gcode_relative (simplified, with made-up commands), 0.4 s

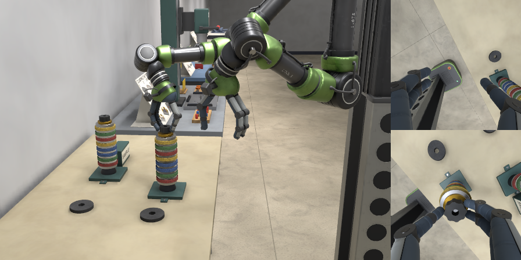R 577 45 241, 0 0 -100, 88 -48 0, 36, tips 0 -30 145, 12 23 147, -12 23 146. L 381 357 332, 0 -1 -100, 84 -55 0, 90, tips 0 54 145, 12 -53 146, -12 -53 147. Base. Camera 355 1358 631, 9 -95 -29, -100 -9 -1

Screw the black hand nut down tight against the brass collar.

T1 G91 G1 X0.2 Y0.2 Z-0.8 A-0.2 B0.0 C-30.2 S16.9
T1 M100 (thumb) 0.0 15.1 -3.9
T1 M100 (index) 0.0 -7.3 -2.8
T1 M100 (middle) 0.0 -7.8 -2.7
T2 G91 G1 X0.0 Y0.0 Z0.0 A0.0 B0.0 C0.0 S89.3
